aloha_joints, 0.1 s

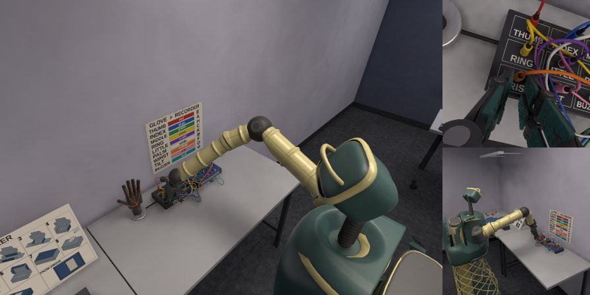R joints 112 6 39 81 -81 -39 70, 918 34 70, 40 1 -92, 4 -100 1, 19. Torso joints 654. Base. Camera -9 565 1152, 58 -58 -58, -70 -72 3
[1.952, 0.103, 0.683, 1.420, -1.422, -0.677, 1.216, 0.17, 0.654, 0.000, 0.000, 0.000]

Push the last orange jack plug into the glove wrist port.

[1.900, 0.129, 0.775, 1.312, -1.219, -0.835, 0.974, 0.17, 0.654, 0.000, 0.000, 0.000]
